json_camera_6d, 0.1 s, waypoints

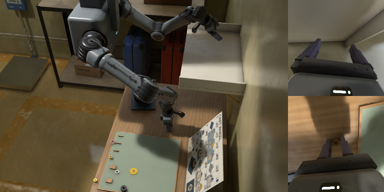R 158 193 1887, 15 73 66, -18 68 -71, 32. L 441 -383 1841, 66 32 67, -5 -88 47, 94. Base. Camera 1459, -2 -73 -69
{"right": {"position": [0.158, 0.193, 1.887], "rotation": [0.973, 0.012, -0.230, -0.177, 0.679, -0.712], "gripper": 0.032}, "left": {"position": [0.441, -0.383, 1.841], "rotation": [-0.746, 0.352, 0.565, -0.055, -0.879, 0.475], "gripper": 0.094}, "base": [0.000, 0.000, 0.000]}

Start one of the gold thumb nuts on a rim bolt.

{"right": {"position": [0.157, 0.192, 1.887], "rotation": [0.972, 0.017, -0.233, -0.183, 0.678, -0.712], "gripper": 0.008}, "left": {"position": [0.441, -0.383, 1.842], "rotation": [-0.751, 0.348, 0.561, -0.053, -0.879, 0.475], "gripper": 0.094}, "base": [0.000, -0.001, 0.001]}
